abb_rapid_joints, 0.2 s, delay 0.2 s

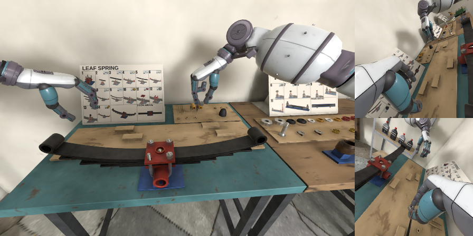R joints 133 45 -80 86 120 -78 -45, 786 -145 165, 0 0 -100, 4 100 0, 2, tips 22 43 154, 24 76 155, 9 55 81. L joints -22 106 69 110 117 -46 -20, 718 298 170, 17 -20 -97, -63 73 -26, 57, tips 21 -19 153, 30 -97 155, 6 -96 155. Torso joints 271. Base. Head -4 31. Camera 270 -6 393, 85 -6 -52, -7 -100 0
T_ROB_R: MoveAbsJ [133.0,44.8,-80.3,86.3,119.7,-77.7,-45.0], vmax, fine, tool0;
T_ROB_R: g_MoveTo 2.4;
T_ROB_R: Set_thumb [21.6,42.9,153.5];
T_ROB_R: Set_index [23.5,76.2,155.1];
T_ROB_R: Set_middle [8.9,55.3,81.4];
T_ROB_L: MoveAbsJ [-22.4,105.6,69.5,110.4,116.5,-45.9,-19.9], vmax, fine, tool0;
T_ROB_L: g_MoveTo 57.0;
T_ROB_L: Set_thumb [21.3,-19.0,152.9];
T_ROB_L: Set_index [29.9,-96.7,154.8];
T_ROB_L: Set_middle [5.8,-96.1,154.7];
Set_torso [271.0];
Set_base [0.0,0.0,0.0];
Set_head [-4.0,31.0];

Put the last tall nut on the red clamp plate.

T_ROB_R: MoveAbsJ [132.2,41.2,-79.0,86.9,124.2,-84.1,-54.7], vmax, fine, tool0;
T_ROB_R: g_MoveTo 0.0;
T_ROB_R: Set_thumb [22.5,48.7,152.2];
T_ROB_R: Set_index [23.9,70.7,153.7];
T_ROB_R: Set_middle [8.9,55.3,81.2];
T_ROB_L: g_MoveTo 56.7;
T_ROB_L: Set_thumb [21.3,-19.3,152.8];
T_ROB_L: Set_index [29.8,-96.6,154.8];
T_ROB_L: Set_middle [5.8,-96.0,154.7];
Set_base [-0.1,-0.1,0.0];
